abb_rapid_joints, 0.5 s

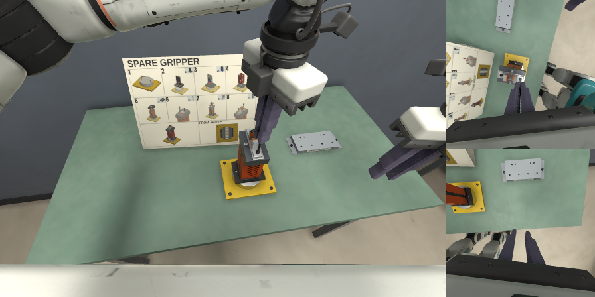R joints 97 83 -90 128 -85 95 -131, 335 -349 1003, 1 0 -100, -6 -100 0, 24. L joints 101 -1 -85 84 -80 96 -155, 393 -81 1061, 0 0 -100, -88 -47 0, 4. Torso joints 401. Base. Head 0 54. Camera 143 0 1359, 58 0 -81, 0 -100 0
T_ROB_R: MoveAbsJ [97.1,82.7,-89.8,127.6,-85.0,95.1,-131.3], vmax, fine, tool0;
T_ROB_R: g_MoveTo 24.5;
T_ROB_L: MoveAbsJ [100.8,-1.1,-84.8,84.2,-79.7,96.0,-155.4], vmax, fine, tool0;
T_ROB_L: g_MoveTo 4.4;
Set_torso [400.5];
Set_base [0.0,0.0,0.0];
Set_head [0.1,54.4];

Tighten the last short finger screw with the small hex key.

T_ROB_L: MoveAbsJ [102.1,-1.3,-85.2,83.7,-78.4,95.7,-136.8], vmax, fine, tool0;
T_ROB_L: g_MoveTo 0.0;
Set_head [0.1,54.3];
